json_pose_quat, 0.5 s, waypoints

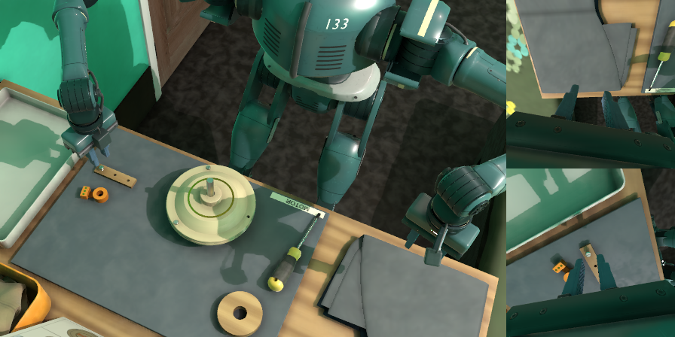R 422 -344 69, -1 0 -100, -98 22 1, 22. L 401 363 191, 0 0 -100, -26 -97 0, 40. Base. Camera 938 228 1104, -51 -20 -83, -42 91 4
{"right": {"position": [0.422, -0.344, 0.069], "rotation": [0.006, 0.624, -0.781, -0.003], "gripper": 0.022}, "left": {"position": [0.401, 0.363, 0.191], "rotation": [0.002, 0.992, -0.129, 0.000], "gripper": 0.040}, "base": [0.000, 0.000, 0.000]}

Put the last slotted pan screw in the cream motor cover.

{"right": {"position": [0.426, -0.353, 0.059], "rotation": [0.004, 0.640, -0.768, -0.004]}}
